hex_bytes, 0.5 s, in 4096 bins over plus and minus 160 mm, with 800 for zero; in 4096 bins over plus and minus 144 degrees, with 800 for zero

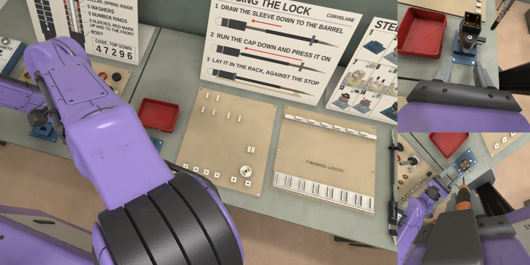R -217 532 237, 0 100 0, 74 0 -67, 31. L -249 753 276, 74 64 -21, -27 0 -96, 50. Base. Camera 787, 0 93 36, 100 0 0

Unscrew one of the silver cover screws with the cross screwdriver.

80C7F58007FE7FE9A6FFA80080080080080080078C800800800
